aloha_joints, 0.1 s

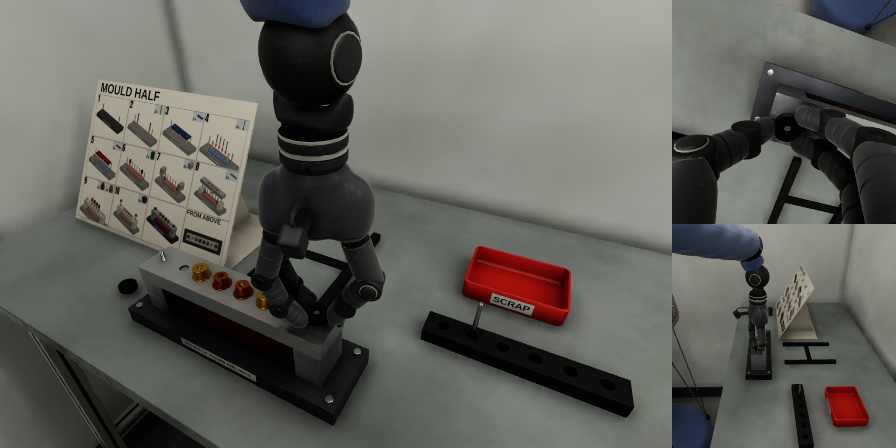R joints 129 48 -122 131 -72 17 65, 582 -254 126, 0 1 -100, -24 97 1, 16, tips 0 -20 176, 15 20 178, -15 18 178. Torso joints 606. Base. Camera 319 -420 435, 74 40 -54, 47 -88 -1
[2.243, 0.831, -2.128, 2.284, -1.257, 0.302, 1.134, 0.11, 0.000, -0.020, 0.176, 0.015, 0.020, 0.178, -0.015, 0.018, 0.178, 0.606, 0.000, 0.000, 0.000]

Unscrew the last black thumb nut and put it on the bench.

[2.255, 0.821, -2.141, 2.285, -1.252, 0.302, 0.711, 0.01, 0.000, -0.007, 0.171, 0.015, 0.008, 0.174, -0.015, 0.008, 0.174, 0.605, 0.000, 0.000, 0.000]
